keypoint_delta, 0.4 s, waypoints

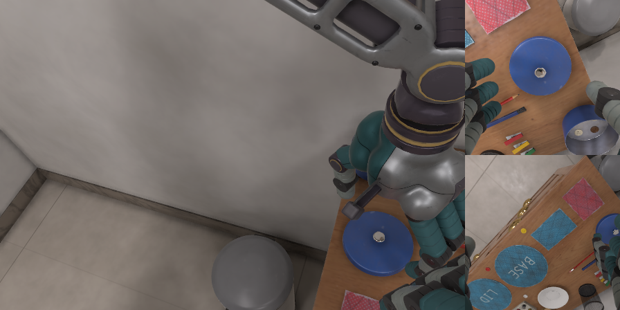R 181 423 20, 0 100 0, -40 0 91, 202, tips 0 -119 232, 37 116 235, 0 116 235, -37 116 235. L 166 626 305, 0 100 0, -65 0 76, 134, tips 0 82 232, 37 -81 234, 0 -81 234, -37 -81 234. Camera 714, -12 80 59, 99 15 0

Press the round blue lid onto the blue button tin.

R500500500500500500500500500 L495538490509499491492500511t500494500i500505500m500505500r500505500
